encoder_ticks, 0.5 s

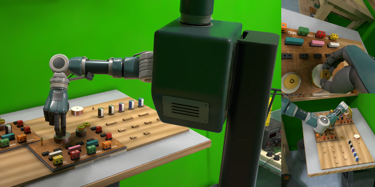R joints 47 41 -48 72 94 -90 -92, 522 -198 61, 0 -1 -100, -36 93 -1, 19, tips 15 29 124, 24 63 125, 6 62 125, -10 43 56, -22 42 51. Torso joints 786. Base. Camera -150 931 705, 31 -88 -36, -94 -35 4
2583,2514,1497,2869,3116,1019,1003,19,15,29,124,24,63,125,6,62,125,-10,43,56,-22,42,51,786,0,0,2048

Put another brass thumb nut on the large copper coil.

2371,2636,1615,3162,2874,1390,1731,4,16,42,120,23,60,124,6,58,123,-10,43,56,-22,42,51,786,0,0,2048
